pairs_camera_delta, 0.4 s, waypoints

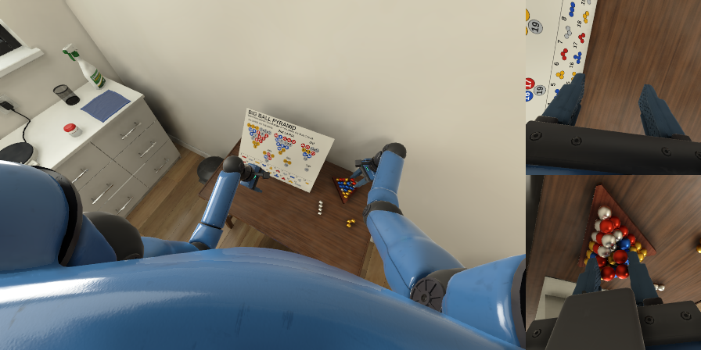R 442 27 908, -24 50 83, 20 86 -46, 37. L -5 33 872, 44 29 85, -36 92 -13, 68. Base. Head 9 62. Camera 903, 0 -47 -88

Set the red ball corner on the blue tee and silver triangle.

R: position x=+0 y=+3 z=+5 rotation rx=+0.0 ry=+0.5 rz=-0.2 grip=-10 | L: position x=+0 y=+0 z=+0 | base forward=+0 left=+0 turn_left=+0.0
